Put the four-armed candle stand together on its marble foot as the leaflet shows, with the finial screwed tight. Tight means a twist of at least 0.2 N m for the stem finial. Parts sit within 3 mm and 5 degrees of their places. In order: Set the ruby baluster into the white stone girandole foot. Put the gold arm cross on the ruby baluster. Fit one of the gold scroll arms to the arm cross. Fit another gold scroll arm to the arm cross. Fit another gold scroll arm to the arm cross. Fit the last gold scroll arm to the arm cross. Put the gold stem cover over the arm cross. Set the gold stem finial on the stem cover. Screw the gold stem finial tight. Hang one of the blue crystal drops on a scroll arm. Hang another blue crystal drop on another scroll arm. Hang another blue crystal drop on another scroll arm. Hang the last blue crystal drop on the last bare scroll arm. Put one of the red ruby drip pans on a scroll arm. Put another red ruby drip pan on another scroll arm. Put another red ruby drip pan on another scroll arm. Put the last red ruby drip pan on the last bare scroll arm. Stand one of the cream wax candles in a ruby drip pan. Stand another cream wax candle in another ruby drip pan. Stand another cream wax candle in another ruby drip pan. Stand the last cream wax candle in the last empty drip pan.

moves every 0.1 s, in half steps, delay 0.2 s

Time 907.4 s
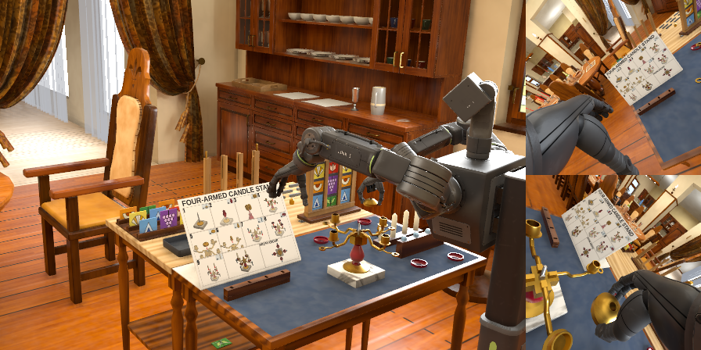C516 R597665758500600501407500537045t513509604i520567605m505566605r492536547l482535543e686604785 L522623637500600500572500430081t513510603i518411604m503410605r489410602l476412586e589588567

R448516387498468501500
R461526412498474501500
R477528442498482501500
hold
hold
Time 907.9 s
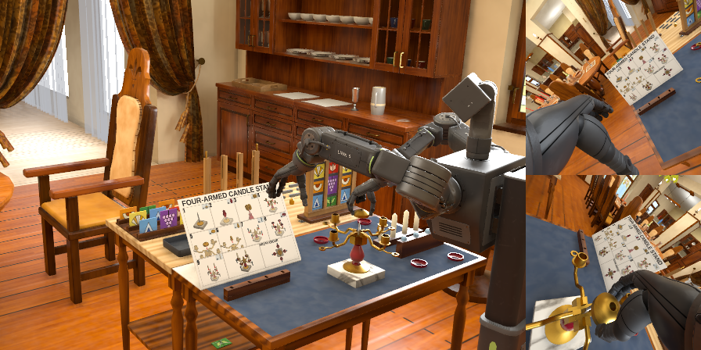C516 R586668736501600501401500515045t513509604i520567605m505566605r492536547l482535543e665603782 L521623637500600500572500430081t513510603i518411604m503410605r489410602l476412586e589588567

R503502497
Rt500516498m501493499
hold
hold
hold
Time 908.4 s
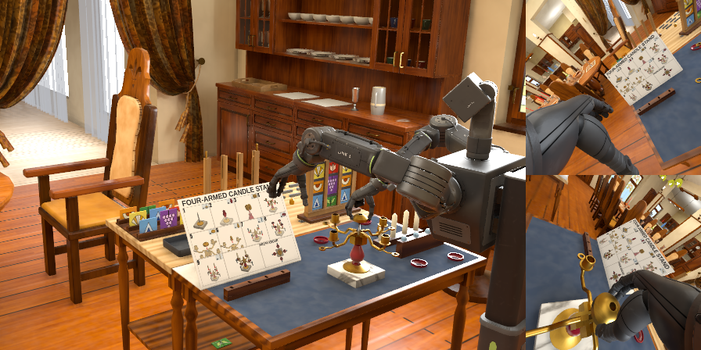C516 R585670733500600500401500512045t512509604i520567605m505566605r492536547l482535543e661605781 L522623637500600500572500430081t513510603i518411604m503410605r489410602l476412586e589588567

R503498501
R503498503
hold
hold
Rt502516498
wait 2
